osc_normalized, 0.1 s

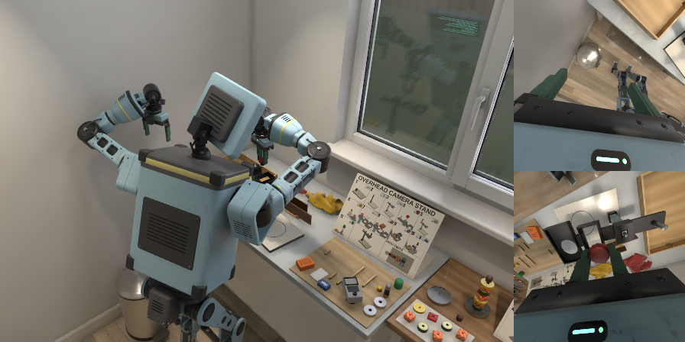R 452 -61 353, 0 -1 -100, 49 87 -1, 33. L 333 420 405, 0 1 -100, 1 -100 -1, 110. Base. Camera -996 -820 1370, 73 40 -55, 48 -88 0

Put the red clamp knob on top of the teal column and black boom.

[0.035, 0.082, -0.013, 0.000, -0.001, 0.027, 0.99, 0.000, 0.000, 0.000, 0.000, 0.000, 0.000, -1.00, 0.000, 0.000, 0.000]
